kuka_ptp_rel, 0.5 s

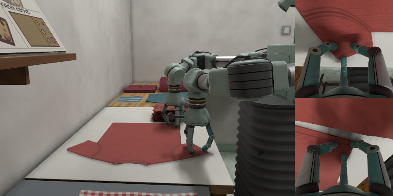R joints 91 31 -98 99 -121 98 53, 505 -138 16, 0 0 -100, -97 26 0, 39, tips 0 -28 147, 24 14 146, -24 14 147. L joints 91 39 -99 116 -124 99 -13, 435 162 16, 0 0 -100, 50 -87 0, 40, tips 0 28 147, 24 -14 146, -24 -14 146. Torso joints 248. Base. Camera 534 1020 368, 8 -98 -20, -100 -8 -2

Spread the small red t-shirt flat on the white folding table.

R: PTP_REL {A1 0.04, A2 -0.03, A3 0.00, A4 -0.12, A5 0.07, A6 0.04, A7 -0.12}
R: GRIP(30.2)
R: SET_thumb({thumb_x 0.0, thumb_y 4.0, thumb_z -0.5})
R: SET_index({index_x -5.4, index_y -3.3, index_z 0.3})
R: SET_middle({middle_x 4.5, middle_y -1.6, middle_z -0.1})
L: PTP_REL {A1 0.03, A2 0.03, A3 0.01, A4 0.05, A5 0.05, A6 0.04, A7 0.00}
L: GRIP(30.5)
L: SET_thumb({thumb_x 0.0, thumb_y -5.5, thumb_z -0.2})
L: SET_index({index_x -4.3, index_y 1.9, index_z -0.3})
L: SET_middle({middle_x 3.6, middle_y 2.5, middle_z -0.6})
